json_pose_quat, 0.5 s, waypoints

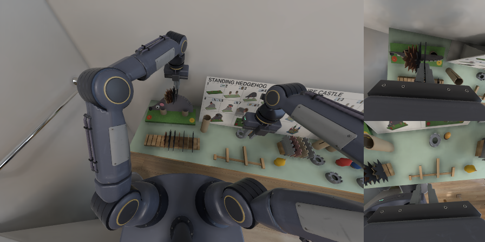R 294 -284 226, 0 0 -100, -19 -98 0, 16. L 577 24 259, 14 1 -99, -9 -100 -3, 2. Base. Head 0 54. Camera 45 -1 682, 58 0 -81, 0 -100 0
{"right": {"position": [0.294, -0.284, 0.226], "rotation": [0.002, -0.995, 0.096, 0.001], "gripper": 0.016}, "left": {"position": [0.577, 0.024, 0.259], "rotation": [0.009, -0.996, 0.046, -0.072], "gripper": 0.002}, "base": [0.000, 0.000, 0.000], "head": [-0.002, 0.951]}

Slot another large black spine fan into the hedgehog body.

{"left": {"position": [0.577, 0.026, 0.257], "gripper": 0.000}, "head": [-0.003, 0.950]}
